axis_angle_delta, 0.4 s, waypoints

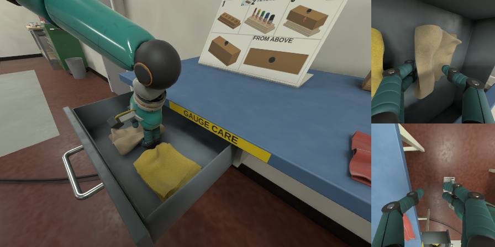R 273 -402 984, 1 0 -100, -100 0 -1, 36, tips 0 -27 146, 12 26 146, -12 26 147. L 301 384 774, 0 53 -85, 0 85 53, 34, tips 0 26 145, 12 -25 147, -12 -25 147. Base. Head 46 36. Camera 168 63 1031, 57 58 -58, 72 -70 0

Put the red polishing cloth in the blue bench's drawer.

right gripper: 3.6; thumb: 0.0 0.0 0.0; index: 0.0 0.0 0.0; middle: 0.0 0.1 0.0
left position: 0.0 -0.9 -0.1; rotation: -1.00 -0.02 0.07 5.5; gripper: 3.4; thumb: 0.0 0.0 0.0; index: 0.0 0.0 0.0; middle: 0.0 -0.1 0.0
head: -0.1 0.0
